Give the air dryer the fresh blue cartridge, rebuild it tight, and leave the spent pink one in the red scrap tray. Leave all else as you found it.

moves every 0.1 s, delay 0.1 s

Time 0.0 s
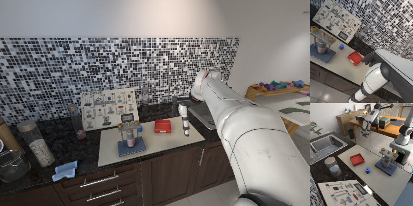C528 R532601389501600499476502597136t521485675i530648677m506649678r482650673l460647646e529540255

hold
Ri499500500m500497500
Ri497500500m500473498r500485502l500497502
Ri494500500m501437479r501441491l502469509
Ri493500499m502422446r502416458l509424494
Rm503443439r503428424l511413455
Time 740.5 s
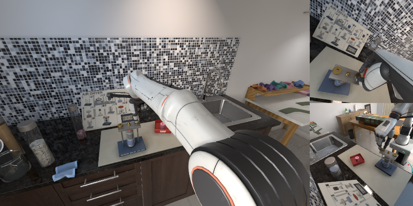C528 R473604402501600499492502600005t522552674i522592678m510564589r486561579l469560572e526540276

Rt498465502i499515500m499499507r500497509l500498505
Rt500469501i500511500m499498511r500499506l502497508
Rt501493500m500498509r500500504l501498505
Rt501505500m500499507r500500503
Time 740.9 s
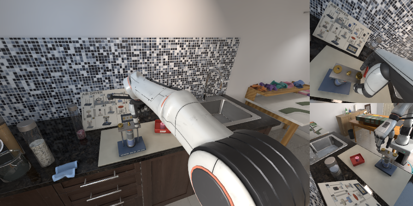C528 R473606401501600498492502600046t520517676i521607678m509562599r486558587l469557580e526540275

Rt501509500m500500505r500500503l500500502
Rm500500503r500500503
R501499499r500500503l501500502
R501496499r500500503l501499502
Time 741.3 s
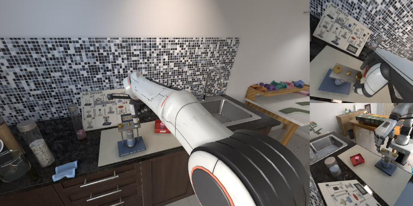C528 R473606401501600498491502600038t522525676i521607678m509562605r486557591l469557582e526540275

R501492499
R501486499
R502480499r500500501
R509475498500499500500
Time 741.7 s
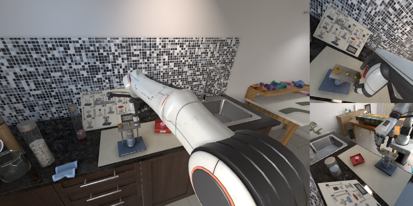C528 R473602401501600498491502600038t522525676i521607678m509562605r486557593l470556584e526540275

R517475496500498501500
R526482493500498501500
R532490492500497500500
R535494492500497500500
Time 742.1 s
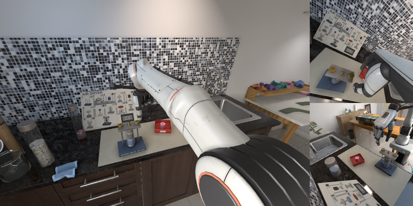C528 R482593399500600498489502599038t522525676i521607678m509562605r486557594l470556584e529540270

R535494493500497500500
R535493492500497499500
R534493492500497499500
R534494492499497500500
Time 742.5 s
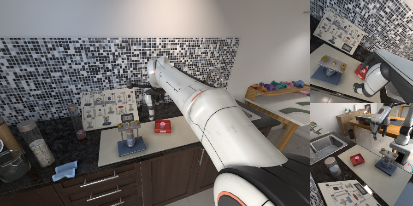C528 R497591396500600499483501599038t522525676i521607678m509562605r486557594l470556584e531540263

R534494493499497500500
R533494493500497499500
R529494493500497499500
R524496495
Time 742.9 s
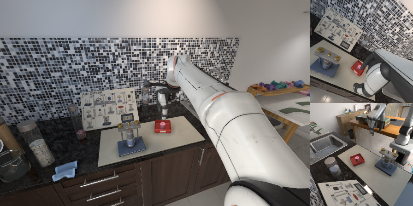C528 R511588393500600499478501598038t522525676i521607678m509562605r486557594l470556584e531540259

R519497496499499500500
R512498497
R507498498500499499500
hold
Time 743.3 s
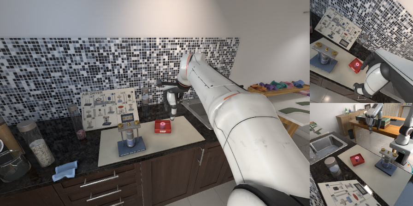C528 R518587392500600498476502597038t522525676i521607678m509562605r486557594l470556584e530540258

hold
hold
hold
hold
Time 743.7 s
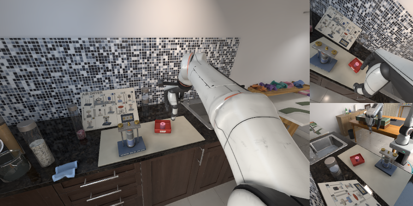C528 R519587392501600498476502597038t522525676i521607678m509562605r486557594l470556584e530540258

R500500500
hold
hold
hold
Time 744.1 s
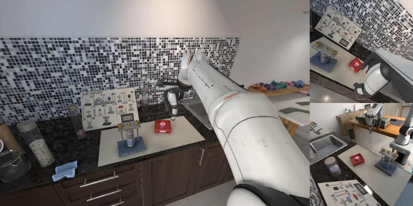C528 R519587392501600498476502597038t522525676i521607678m509562605r486557594l470556584e531540259

done
